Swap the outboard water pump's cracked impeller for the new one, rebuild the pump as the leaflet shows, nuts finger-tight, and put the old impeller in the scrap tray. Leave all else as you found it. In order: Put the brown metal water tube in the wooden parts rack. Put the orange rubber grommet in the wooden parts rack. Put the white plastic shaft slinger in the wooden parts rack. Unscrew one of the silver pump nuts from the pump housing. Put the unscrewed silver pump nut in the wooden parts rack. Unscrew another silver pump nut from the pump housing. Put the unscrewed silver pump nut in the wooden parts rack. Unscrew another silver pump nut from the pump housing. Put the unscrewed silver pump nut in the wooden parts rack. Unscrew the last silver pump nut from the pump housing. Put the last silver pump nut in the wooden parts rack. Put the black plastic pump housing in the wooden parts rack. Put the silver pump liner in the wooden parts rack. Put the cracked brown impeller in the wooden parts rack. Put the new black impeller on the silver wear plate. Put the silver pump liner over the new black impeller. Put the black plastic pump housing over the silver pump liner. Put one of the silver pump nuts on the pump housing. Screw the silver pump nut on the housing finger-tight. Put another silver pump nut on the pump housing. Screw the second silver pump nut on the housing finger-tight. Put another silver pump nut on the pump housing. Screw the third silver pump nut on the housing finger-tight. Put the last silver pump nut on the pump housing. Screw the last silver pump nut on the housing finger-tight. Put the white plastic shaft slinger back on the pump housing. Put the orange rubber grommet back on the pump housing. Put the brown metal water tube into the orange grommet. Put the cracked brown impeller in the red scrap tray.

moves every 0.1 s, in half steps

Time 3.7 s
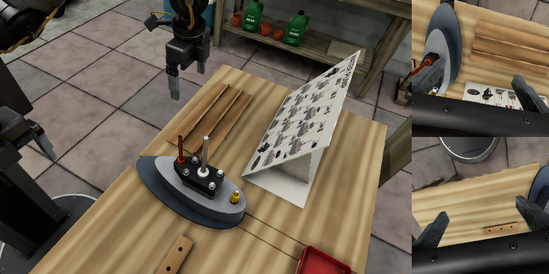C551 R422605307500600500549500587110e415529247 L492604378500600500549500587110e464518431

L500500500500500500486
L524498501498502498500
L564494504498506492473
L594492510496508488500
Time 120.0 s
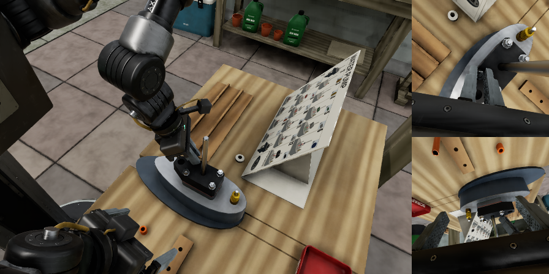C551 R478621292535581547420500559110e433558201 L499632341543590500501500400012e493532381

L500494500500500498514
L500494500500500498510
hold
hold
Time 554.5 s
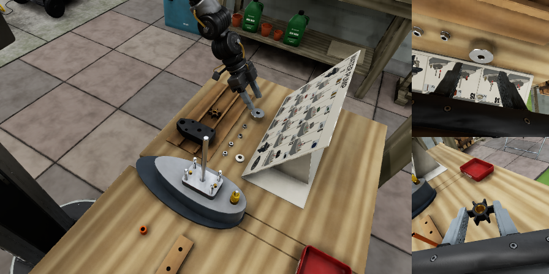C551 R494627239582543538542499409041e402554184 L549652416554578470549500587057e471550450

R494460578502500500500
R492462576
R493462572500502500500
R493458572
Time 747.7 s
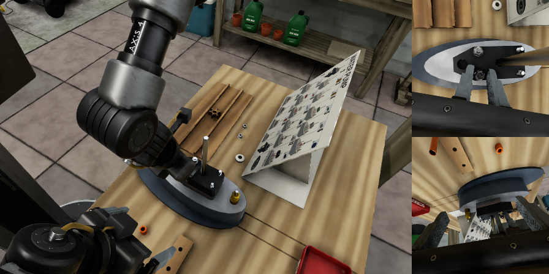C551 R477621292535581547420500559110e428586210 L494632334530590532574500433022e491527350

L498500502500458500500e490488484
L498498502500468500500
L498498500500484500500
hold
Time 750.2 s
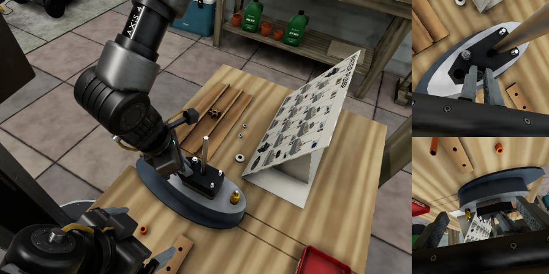C551 R477621292535581547420500559110e428586210 L494632333542590510523500403012e492524354

L500500500502542500500
L500500500500542500500e517516547
L500500500500542500500e521528558
L500500500500542500500
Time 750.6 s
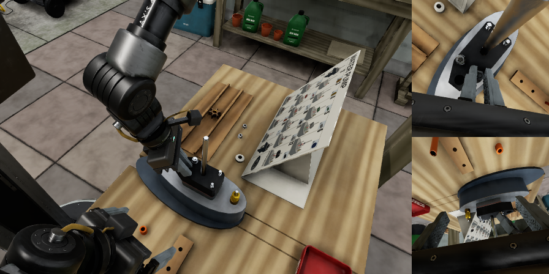C551 R477621292535581547420500559110e428586210 L494632333544590497493500400012e495526363

L500500498500542500500
L498500498500542500500e514524567
L500500498500542500500e514534581
L500500500500542500500
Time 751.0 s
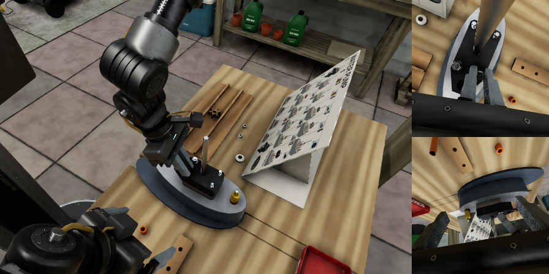C551 R477621292535581547420500559110e428586210 L494632332541590484465500406012e499531377

L500500500500542500500
L500500500500542500500
L500498500500542500500
L500498500500542500500
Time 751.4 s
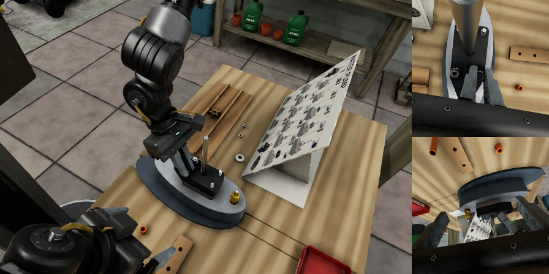C551 R477621292535581547420500559110e428586210 L494632332534590473439499421012e499535393

L500498500500542500500
L500498500500542498500
L500500500500542498500
L500500500500540500500
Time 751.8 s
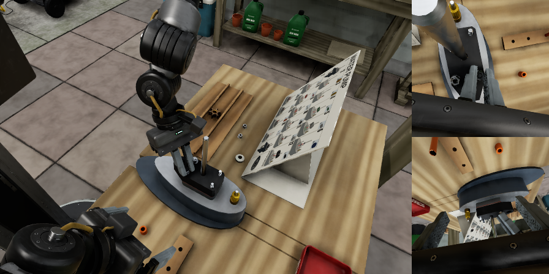C551 R477621292535581547420500559110e428586210 L494632332525590464418500443012e498540407

L500500500500526500500
hold
hold
hold
L500500502500500500514
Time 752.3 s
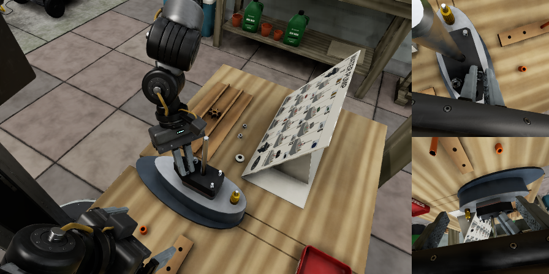C551 R477621292535581547420500559110e428586210 L494632332522590462414500449012e497541411

L500500502500500500510
hold
hold
L500500500
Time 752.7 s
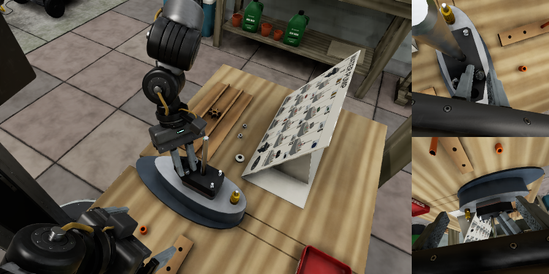C551 R477621292535581547420500559110e428586210 L494632332522590462414500449022e497541411

hold
L500500500502490500500
L500500500502474500500
L500498500500464500500
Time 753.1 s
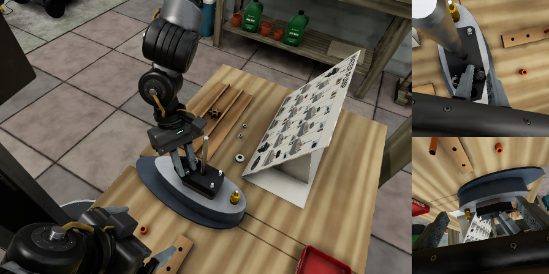C551 R477621292535581547420500559110e428586210 L494632332526590465420500440022e498540408

L500498500500458500500e511480441
L502498502500458500500
L502500500500458498500
L500502500500458498500
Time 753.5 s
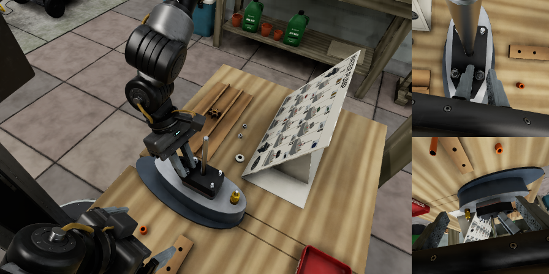C551 R477621292535581547420500559110e427586210 L494632332535590474441500419022e499537396

L500498500500456500500
L500498502502456500500
L502498502502456500500e495476416
L502500502500458500500
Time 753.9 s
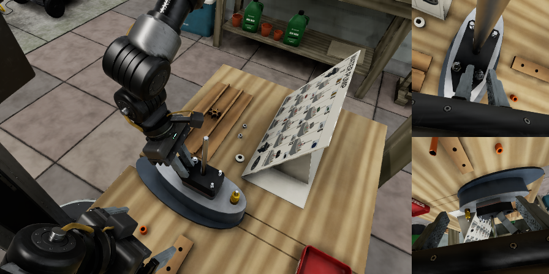C551 R477621292535581547420500559110e428586210 L494632332541590486468500405022e499533380

L502500500500458500500
L500500500500458500500
L500500502502456500500
L500502502502456500500
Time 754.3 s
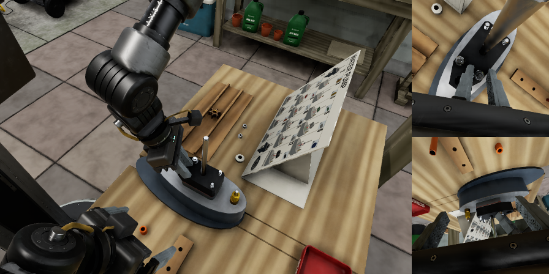C551 R477621292535581547420500559110e428586210 L494632333543590499497500400022e497531368

L500502502500458500500e483480441
L498502502500458500500e481472442
L500498502500458500500
L498500502500456500500
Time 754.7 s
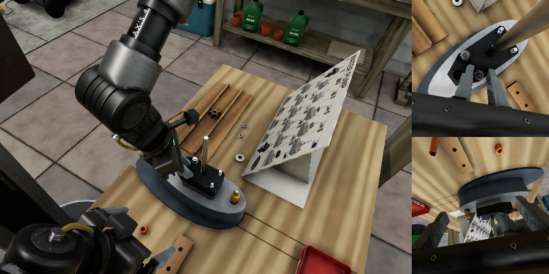C551 R477621292535581547420500559110e428586210 L494632333542590511526500404022e494527357

L500500502500458500500
L500500502500458500500e488494472
L500498502500458500500e483480467
L498498502500458500500
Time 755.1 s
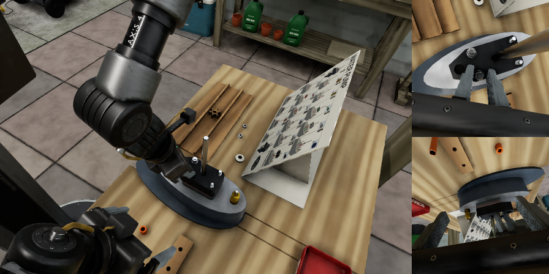C551 R477621292535581547420500559110e428586210 L494632333537590523554500416022e491526352

L498498502502458500500
L498500502500458500500
L500500502500458500500
L497500504500458500500e499504494
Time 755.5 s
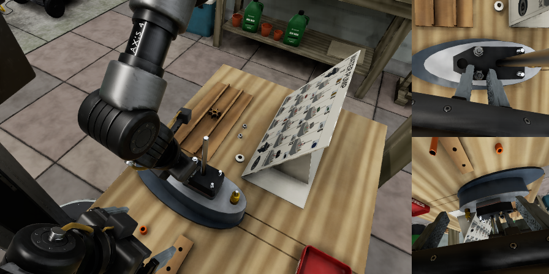C551 R477621292535581547420500559110e428586210 L494632334529590533576500435022e491527350

L498500502500458500500e492492487
L498500502500466500500e490486484
hold
L500498500
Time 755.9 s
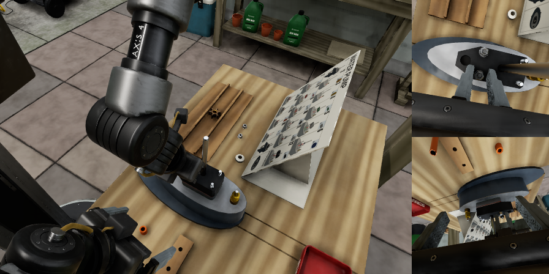C551 R477621292535581547420500559110e428586210 L494632334522590538587500451022e489525347

hold
hold
L500500500500500500478
hold
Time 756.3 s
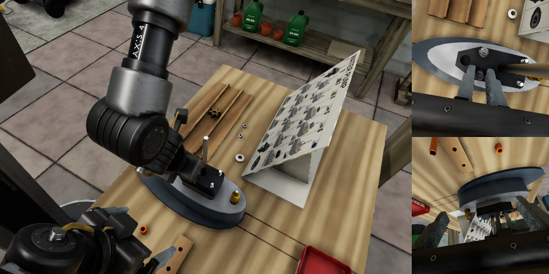C551 R477621292535581547420500559110e428586210 L494632334522590538587500451013e489525347

hold
hold
L500500500500502500500
L500498500500516500500
L500498498500532500500
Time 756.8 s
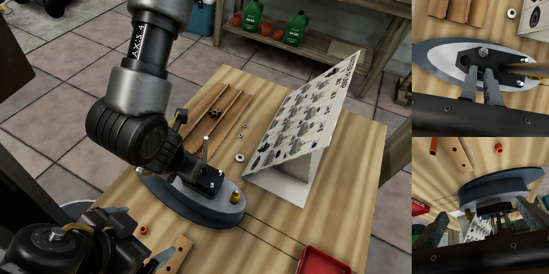C551 R477621292535581547420500559110e428586210 L494632334523590537585500447012e489525347

L500498498500540500500
L500498498500542500500
L500500498500542500500
L500500498500544500500
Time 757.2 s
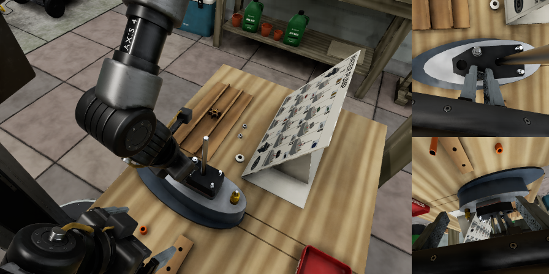C551 R477621292535581547420500559110e428586210 L494632334533590529566500425012e489524348

L500500498500542500500e499488506
L500498498500542502500
L500498498502542500500e512506524
L500498498502542500500
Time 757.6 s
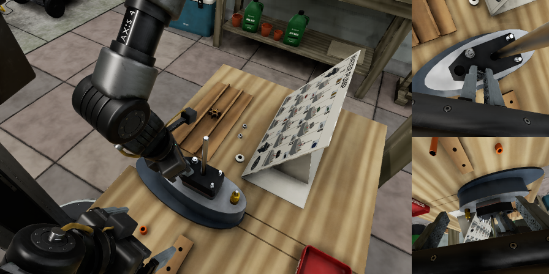C551 R477621292535581547420500559110e428586210 L494632333540590518541500409012e490523350

L500498498500542500500
L500498498500542500500
L500500498500542500500
L500500498500542500500e519514549
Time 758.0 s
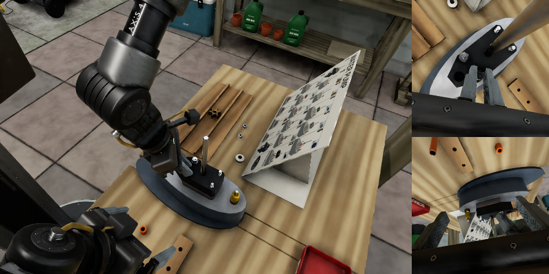C551 R477621292535581547420500559110e428586210 L494632333544590505512500401012e493524357

L500500500500542500500e523526560
L500500500500542500500
L498500498500542500500e517522563
L498500498500542500500e517532575
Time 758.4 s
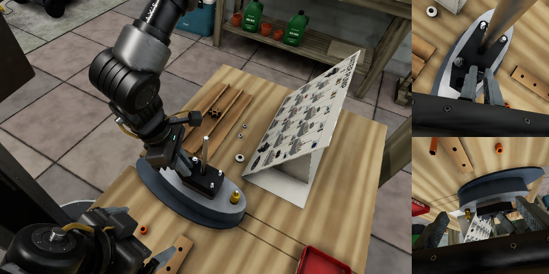C551 R477621292535581547420500559110e427586210 L494632332543590492482500402012e497528369

L498500498500542500500
L498500498500542500500
L498500500500542500500
L496500499500542500500
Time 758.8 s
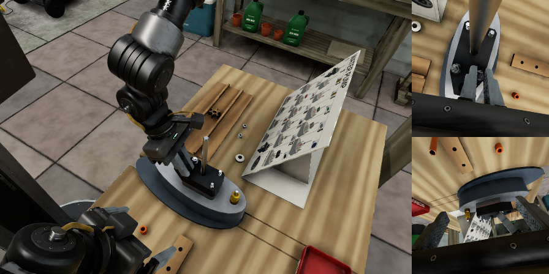C551 R477621292535581547420500559110e428586210 L494632332539590479454500411012e499533385

L496502499500542500500
L498502500502542500500
L496502499502542500500
L496502499500542500500
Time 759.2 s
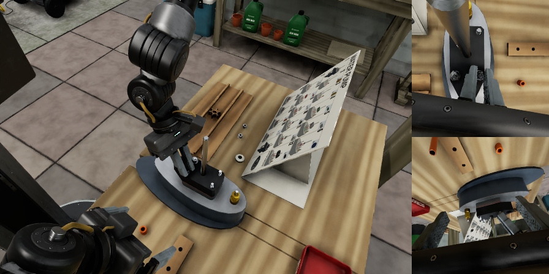C551 R477621292535581547420500559110e428586210 L494632332532590469430500429012e499537400

L496502499500542500500
L496502501500540500500
L496502501502526500500
L498502502
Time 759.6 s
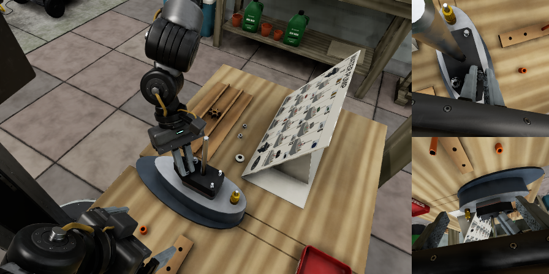C551 R477621292535581547420500559110e428586210 L494632331523590462414500448012e497540410

hold
hold
hold
L498502502500500502515
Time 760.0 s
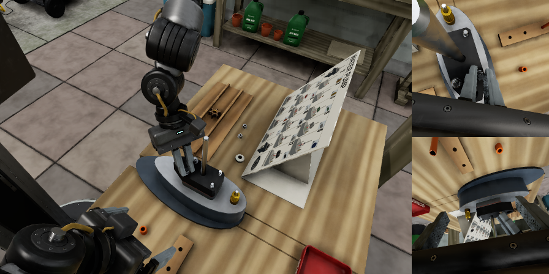C551 R477621292535581547420500559110e428586210 L494632331523590462414500449012e497540410

L498502502500500502510
hold
hold
hold
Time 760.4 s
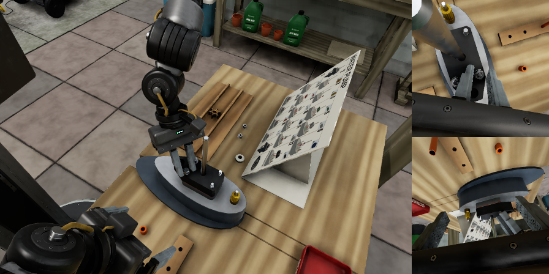C551 R477621292535581547420500559110e428586210 L493633332522590462414500449022e497540410

hold
L500500500500492500500
L500498500500476500500
L502498500500462500500e512482449
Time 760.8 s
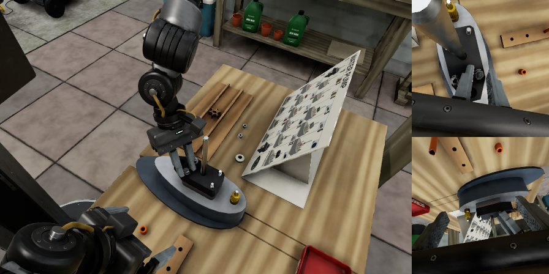C551 R477621292535581547420500559110e428586210 L493632332526590464420499440022e497540408

L502498500500458498500
L502500500502458498500
L502500502502458500500
L502500502500456500500
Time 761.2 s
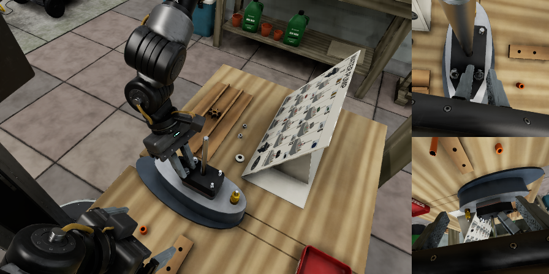C551 R477621292535581547420500559110e427586210 L494632332535590474441500419022e499536395

L502500502500456500500
L500498502500458500500
L502498502502458500500
L500498502502456500500e490478418
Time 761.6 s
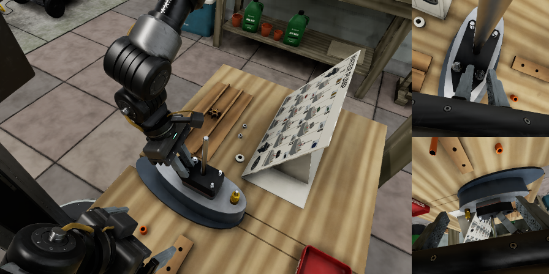C551 R477621292535581547420500559110e427586210 L494632332541590486467500406022e499533380

L500500500500456500500
L500500500500456500500
L500500502500458500500
L500500502500458500500
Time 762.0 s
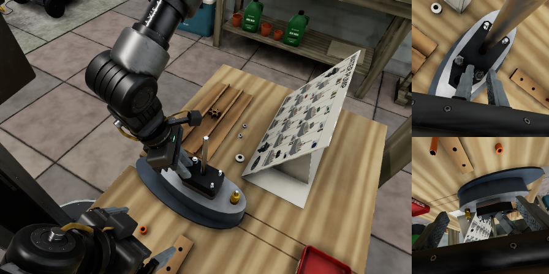C551 R477621292535581547420500559110e428586210 L494632333544590498497499400022e497530367

L501500504502458500500e486490449
L502500502502458500500e480476444
L500500502500458500500
L498500502500458500500e486490461
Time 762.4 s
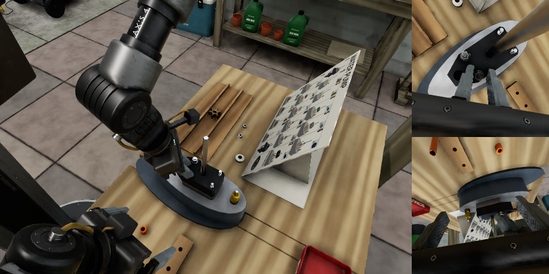C551 R477621292535581547420500559110e428586210 L494632333542590511527500404022e494527358

L498500502500458500500
L500500502500458500500
L498500502500458500500e493500479
L498500502500458500500e486486472
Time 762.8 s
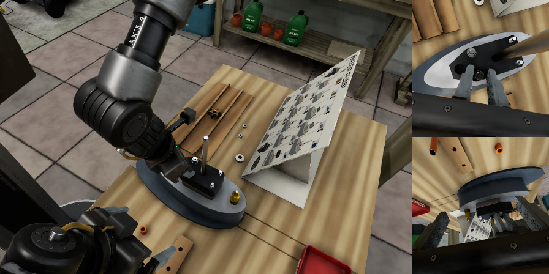C551 R477621292535581547420500559110e428586210 L494632333537590523554500416022e492527353

L498498502500458500500
L497498504500458500500
L498498502500458500500
L497502504502458500500e497506491
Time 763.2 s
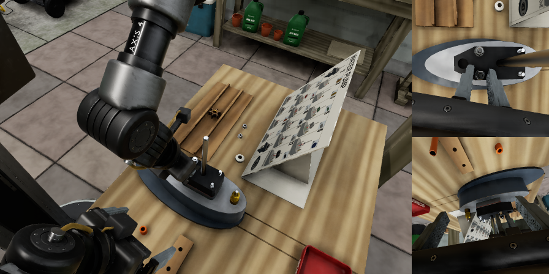C551 R477621292535581547420500559110e428586210 L494632334528590533576500435022e491527350

L500500502500458500500
L500498500500468500500
L498498500500482500500
hold
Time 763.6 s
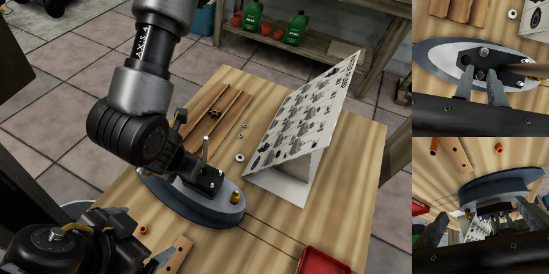C551 R477621292535581547420500559110e428586210 L493632334522590538587500451022e490528349

hold
hold
L500500500500500500478
hold
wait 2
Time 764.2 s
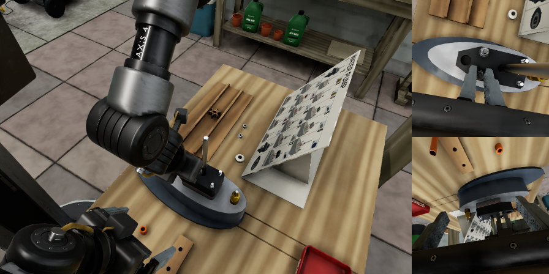C551 R477621292535581547420500559110e428586210 L494632334522590538587500451012e490528349

hold
hold
L500500502500510500500
L500500500500526500500
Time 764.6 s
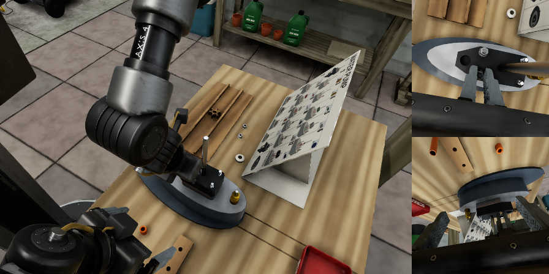C551 R477621292535581547420500559110e428586210 L494632334524590537585500447012e490527349

L500500500500538500500
L500500498500542500500
L500500498500542502500
L500500498500542502500
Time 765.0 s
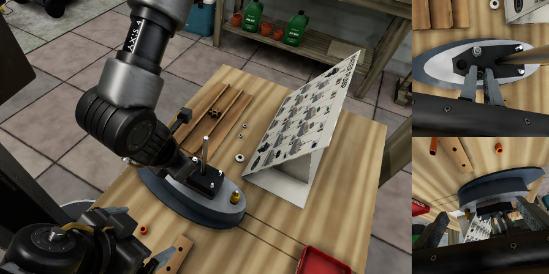C551 R477621292535581547420500559110e428586210 L494632334533590529566500425012e490526350

L500500498500542500500e500488502
L500500498502542500500
L500500500502542500500
L500500500500542500500
